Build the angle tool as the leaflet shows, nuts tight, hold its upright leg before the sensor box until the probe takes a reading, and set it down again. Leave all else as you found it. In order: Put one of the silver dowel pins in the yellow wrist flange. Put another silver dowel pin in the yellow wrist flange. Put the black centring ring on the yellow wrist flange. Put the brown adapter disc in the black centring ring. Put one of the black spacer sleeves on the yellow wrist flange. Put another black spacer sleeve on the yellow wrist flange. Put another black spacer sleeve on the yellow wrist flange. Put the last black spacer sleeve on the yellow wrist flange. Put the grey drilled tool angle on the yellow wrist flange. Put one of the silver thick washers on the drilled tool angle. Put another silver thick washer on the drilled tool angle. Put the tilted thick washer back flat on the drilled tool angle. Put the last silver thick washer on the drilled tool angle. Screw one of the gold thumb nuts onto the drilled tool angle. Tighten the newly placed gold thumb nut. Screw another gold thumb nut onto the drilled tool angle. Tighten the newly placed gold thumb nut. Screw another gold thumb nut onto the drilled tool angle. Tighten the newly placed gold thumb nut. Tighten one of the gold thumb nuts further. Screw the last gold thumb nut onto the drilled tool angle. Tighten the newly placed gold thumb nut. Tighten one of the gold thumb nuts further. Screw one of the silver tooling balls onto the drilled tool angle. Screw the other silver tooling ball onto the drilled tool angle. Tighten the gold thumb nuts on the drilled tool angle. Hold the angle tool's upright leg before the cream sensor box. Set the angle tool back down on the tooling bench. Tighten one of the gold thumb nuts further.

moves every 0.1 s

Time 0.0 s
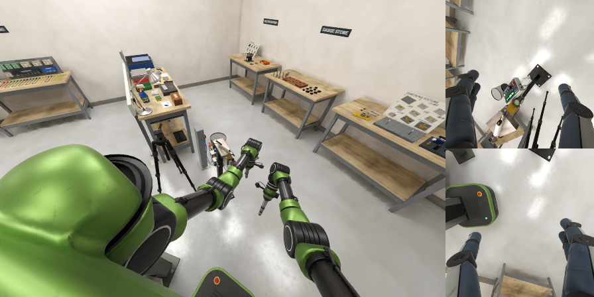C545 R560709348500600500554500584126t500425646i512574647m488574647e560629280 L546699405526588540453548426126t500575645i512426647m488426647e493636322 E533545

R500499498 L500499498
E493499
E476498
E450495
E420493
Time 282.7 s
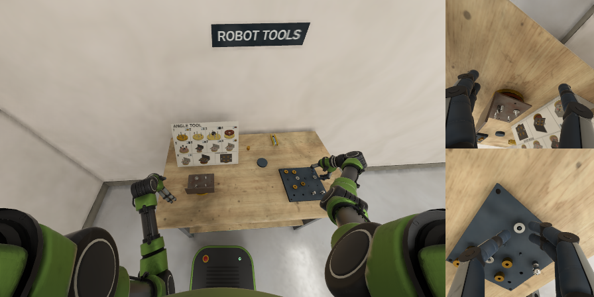C551 R646708363500600500577500436029t500476646i512522647m488522647e601630291 L422698334522597514449500586126t500575645i512426647m488426647e447658231 E500552

hold
R499499499
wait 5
R497498499
hold
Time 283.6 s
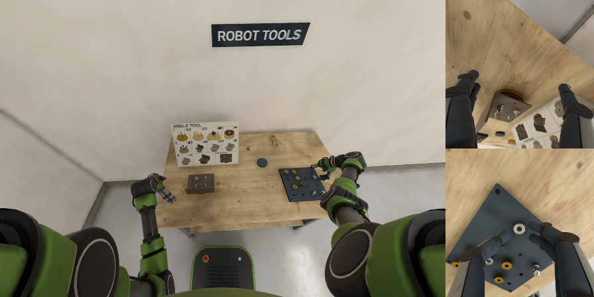C551 R646708363500600500577500436029t500476646i512522647m488522647e601630291 L422698334522597513449500586126t500575645i512426647m488426647e447658231 E500552

hold
hold
hold
R498500500
R498502500
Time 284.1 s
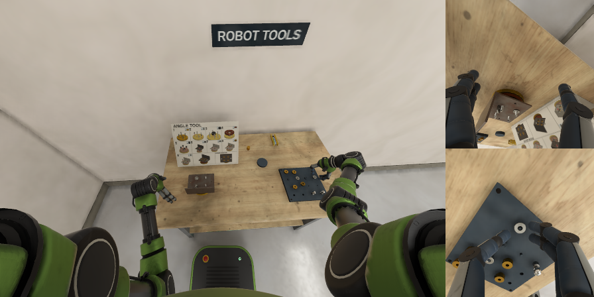C551 R646708363500600500577500436029t500476646i512522647m488522647e600631291 L422698334522597513449500586126t500575645i512426647m488426647e447658231 E500552

R497506500
R497509499e501500502
R497511498
R498511498
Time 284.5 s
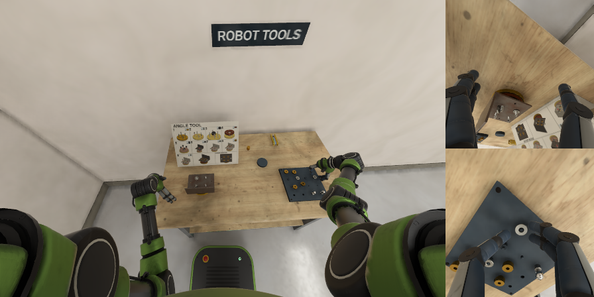C551 R645711363500600500577500436029t500476646i512522647m488522647e601630292 L422698334522597513449500586126t500575645i512426647m488426647e447658231 E500552

R499509498
R499506498
hold
hold
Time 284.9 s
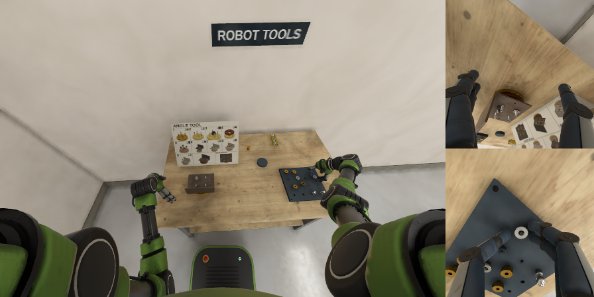C551 R645713363500600500577500436029t500476646i512522647m488522647e601629292 L422698334522597514449500586126t500575645i512426647m488426647e447658232 E500552

hold
hold
R499499499
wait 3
Rt500505500i500494500m500495500
hold
Rt500505500i500494500m500495500
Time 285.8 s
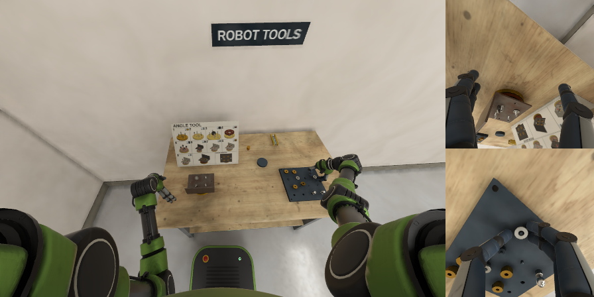C551 R645714363500600500577500436022t500480646i512518647m488519647e601629292 L422698334522597513449500586126t500575645i512426647m488426647e447658232 E500552

Rt500505500i500494500m500494500
Rt500505500i500494500m500495500
Rt500500499i500499500m500494500
Rt500503499i500497499m500498499
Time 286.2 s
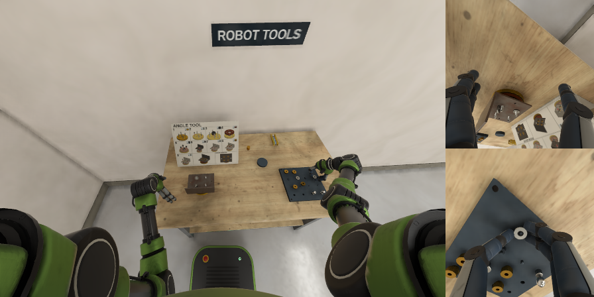C551 R645713363500600500577500436016t500482646i512515648m488515647e601629292 L422698334522597514449500586126t500575645i512426647m488426647e447658232 E500552

Rt500507497i500494497m500497498
Rm500497498
Rt500506498i500495498
hold
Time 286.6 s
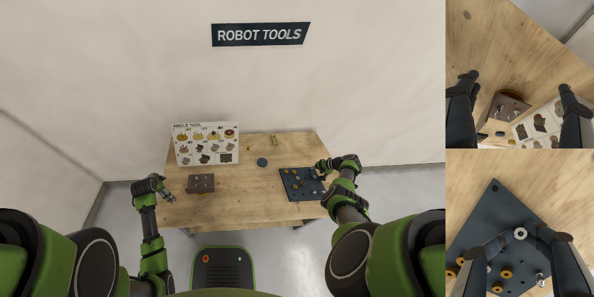C551 R645714363500600500577500436015t500483645i512515647m488514647e601629292 L422698334522597513449500586126t500575645i512426647m488426647e447658231 E500552

hold
R498493500
R498487500
R497478500
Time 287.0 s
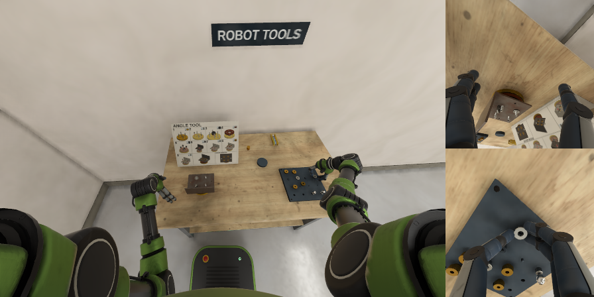C551 R645712363500600500577500436015t500483645i512515647m488514647e601630292 L422698334522597513449500586126t500575645i512426647m488426647e447658232 E500552

R494471499
R484467498
R472465497
R458466497i500494498
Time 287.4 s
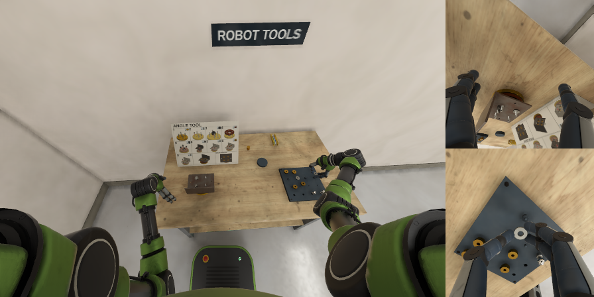C551 R640702363501600500577500436015t500483645i512515647m488514647e596636288 L422698334522597513449500586126t500575645i512426647m488426647e447658232 E500552

R448468497500499500500t500506498m500496498
R439476497500498501500t500507498i500493498m500495498
R432485496500497501500
R428492496m500496499
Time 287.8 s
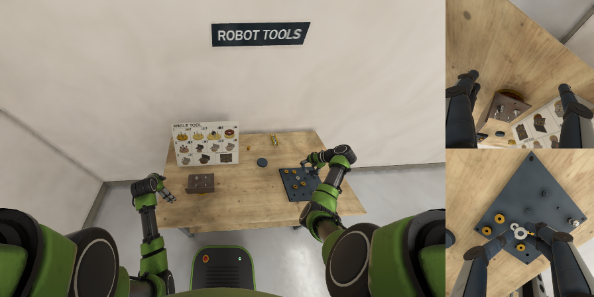C551 R621695362500600500578500437014t500483645i512515647m488514646e584644283 L422698334522597513449500586126t500575645i512426647m488426647e447658232 E500552

R426496496500497500500
R425499496500497500500
R424501495500497500500
R424502493500497501500t500506499m500496499
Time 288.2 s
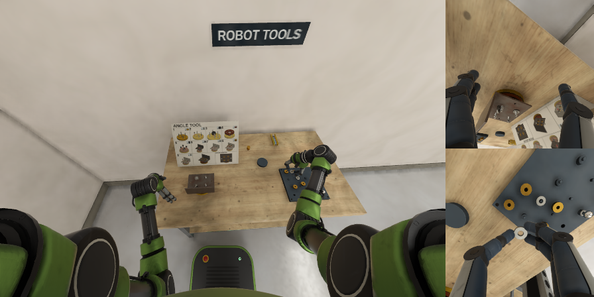C551 R598694361501600500580499440014t500483645i512515647m488514646e572651276 L422698334522597513449500586126t500575645i512426647m488426647e448658232 E500552

R426502493500497501500t500505499i500494498m500497499
R426500495t500504499
R425499498500497501500t500505498
R426499500
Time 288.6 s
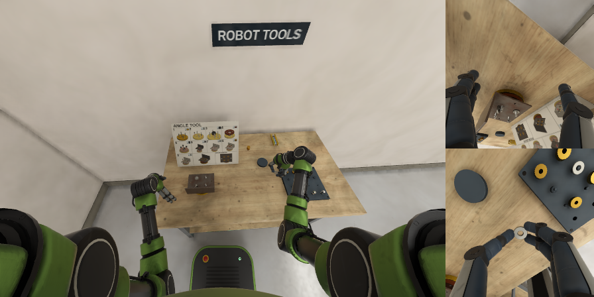C551 R577695360501600500581499442015t500483646i512515647m488514646e563655269 L422698334522597513449500586126t500575645i512426647m488426647e448658232 E500552

R427499501500497501500
R427500500500497500500
R427499500500497500500t500506498i500493498
R426499498500497500500t500505498i500494498
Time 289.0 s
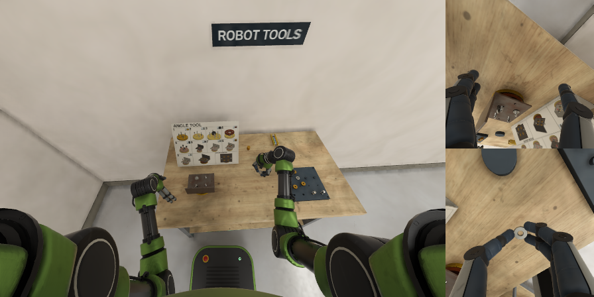C551 R551695360501600500583499445014t500483646i512515647m488514646e557656266 L422698334522597513449500586126t500575645i512426647m488426647e448658232 E500552

R427499498
R425499497500498501500t500506498
R424500497500498501500t500505499
R423500498
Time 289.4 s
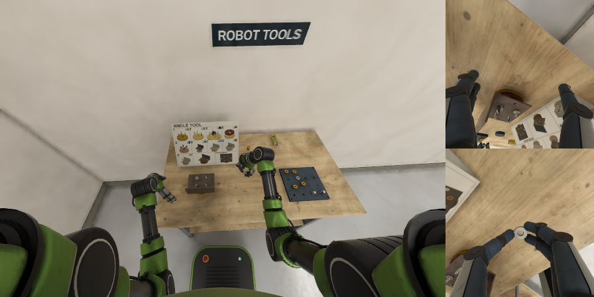C551 R528695359501600499584499446015t500483646i512515647m488514646e552656266 L422698334522597513449500586126t500575645i512426647m488426647e448658232 E500552

R423500499t500505498
R423500498t500506498i500493498
R424500496t500507497i500493497m500496498
R428499495m500496499
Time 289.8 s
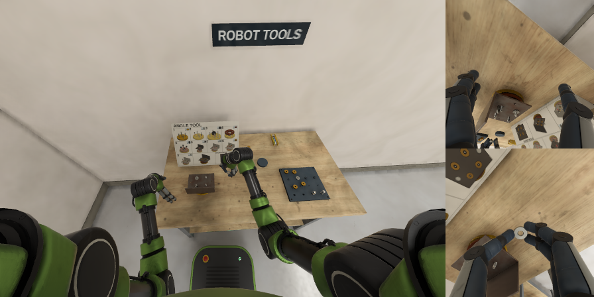C551 R504695359501600499585499447014t500483645i512515647m488514646e546655269 L422698334522597513449500586126t500575645i512426647m488426647e448658232 E500552

R433500496i500492497
R441501497t500506498
R449503498t500504499i500494498m500498499
R456505498
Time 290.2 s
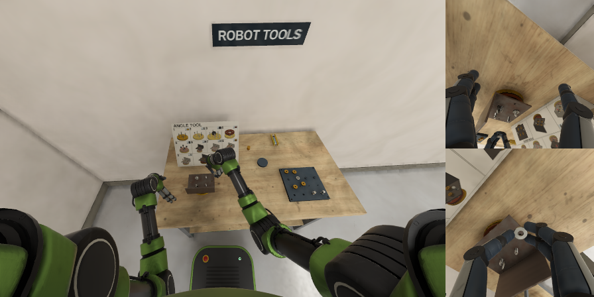C551 R485696358501600499585499447014t500483645i512515647m488514646e540653273 L422698334522597513449500586126t500575645i512426647m488426647e448658232 E500552

R462507499
R468509499
R474510498
R482510498
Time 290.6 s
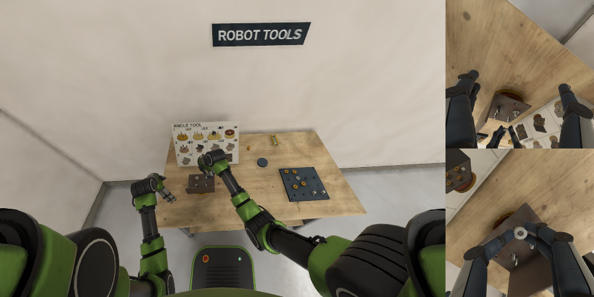C551 R475699358501600499585499447015t500483645i512515647m488514646e535651275 L422698334522597513449500586126t500575645i512426647m488426647e448658232 E500552

R489509498
R495506498
hold
hold
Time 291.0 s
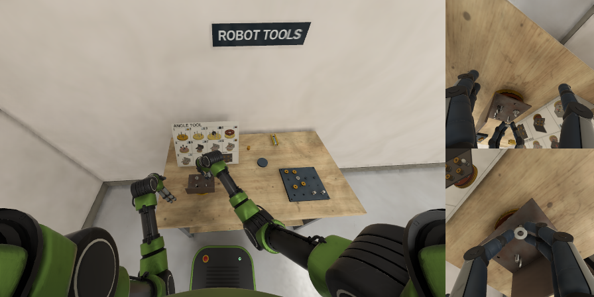C551 R472701358500600500585499447015t500483645i512515647m488514646e534650276 L422698334522597513449500586126t500575645i512426647m488426647e448658232 E500552

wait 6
R502500499
hold
hold
hold
hold
R501500499
R501501498
